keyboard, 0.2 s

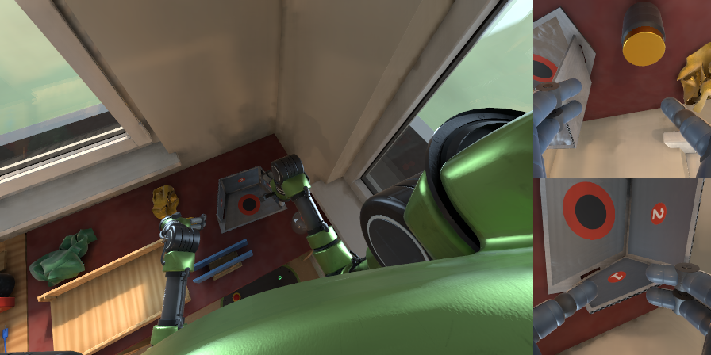R 8 804 367, -37 84 41, -44 -54 71, 41, tips 0 -30 132, 12 28 133, -12 28 133. L -282 823 258, 7 86 51, -99 1 13, 75, tips 0 46 145, 12 -46 146, -12 -46 146. Base. Camera 967, 0 89 46, 100 0 0

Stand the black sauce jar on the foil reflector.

R> d43 r1 s3 i1 l1 z19 L> a8 f21 s1 k3
